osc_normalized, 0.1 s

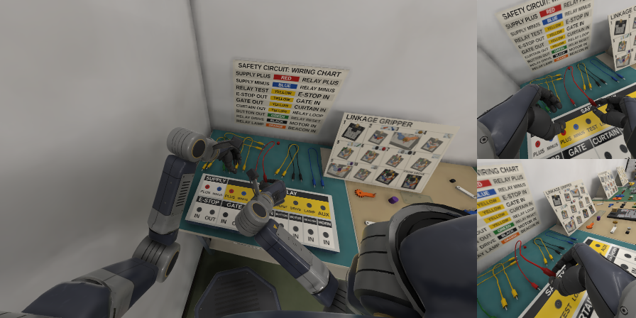R 416 -183 145, 73 3 -69, 4 -100 0, 1, tips 15 35 124, 16 57 126, 6 45 63, -10 43 56, -22 42 51. L 452 -72 227, -19 -30 -93, -92 38 7, 24, tips 15 -28 124, 24 -67 125, 7 -67 125, -10 -40 67, -21 -39 60. Base. Head -11 52. Camera 107 -15 707, 61 -12 -78, -19 -98 0

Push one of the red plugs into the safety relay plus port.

[0.000, 0.000, 0.000, 0.000, 0.000, 0.000, 1.00, 0.000, 0.000, 0.000, 0.000, 0.000, 0.000, 0.000, 0.000, 0.000, 0.000, 0.000, 0.000, 0.000, 0.000, 0.000, -0.008, -0.051, 0.002, -0.014, 0.011, -0.107, 0.51, 0.000, 0.000, 0.000, 0.000, 0.000, 0.000, 0.000, 0.000, 0.000, 0.000, 0.000, 0.000, 0.000, 0.000, 0.000, 0.000, 0.000, 0.000, 0.000, 0.000]
